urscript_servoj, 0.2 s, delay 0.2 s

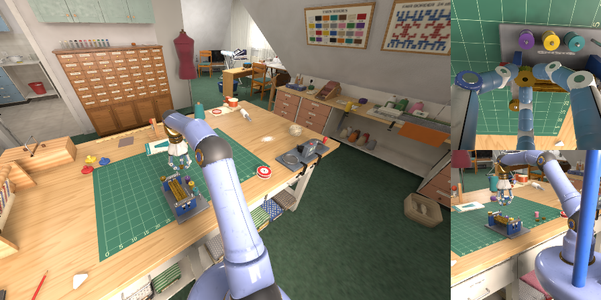R joints 13 45 21 58 -15 79 -151, 642 -28 144, 0 0 -100, -92 40 0, 21, tips 0 -18 146, 16 9 146, -16 9 146. Torso joints 530. Camera 14 106 689, 68 -42 -60, -52 -85 0
servoj([0.2296, 0.7899, 0.3696, 1.0159, -0.2650, 1.3794, -2.6405])
rq_move(218)
set_thumb([0.000, -0.018, 0.146])
set_index([0.016, 0.009, 0.146])
set_middle([-0.016, 0.009, 0.146])
set_torso([0.530])

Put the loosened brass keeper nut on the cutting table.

servoj([0.2516, 0.7454, 0.3124, 1.0917, -0.2164, 1.3351, -2.3908])
rq_move(245)
set_thumb([0.000, -0.003, 0.139])
set_index([0.004, -0.003, 0.139])
set_middle([-0.005, -0.002, 0.139])
